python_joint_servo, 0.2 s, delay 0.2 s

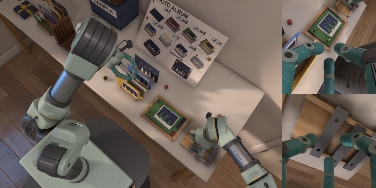R joints 96 52 -102 120 -120 99 -52, 423 -242 853, 0 0 -100, -1 -100 0, 41, tips 0 -29 147, 25 14 146, -25 14 146. L joints 145 -16 143 127 45 103 139, 408 138 1035, 17 -72 -67, -38 -67 63, 19, tips 0 18 147, 15 -9 147, -15 -9 147. Torso joints 283. Base. Camera 84 -161 1802, 33 26 -91, 65 -76 2
right.servo_j([1.680, 0.906, -1.772, 2.098, -2.100, 1.722, -0.906])
right.gripper.move(0.041)
right.move_thumb(0.000, -0.029, 0.147)
right.move_index(0.025, 0.014, 0.146)
right.move_middle(-0.025, 0.014, 0.146)
left.servo_j([2.531, -0.284, 2.495, 2.224, 0.779, 1.804, 2.429])
left.gripper.move(0.019)
left.move_thumb(0.000, 0.018, 0.147)
left.move_index(0.015, -0.009, 0.147)
left.move_middle(-0.015, -0.009, 0.147)
torso.move(0.283)
base.move(0.000, 0.000, 0.000)

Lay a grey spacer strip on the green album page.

right.servo_j([1.662, 0.906, -1.777, 2.091, -2.111, 1.707, -0.904])
left.gripper.move(0.020)
left.move_index(0.016, -0.009, 0.147)
left.move_middle(-0.016, -0.009, 0.147)
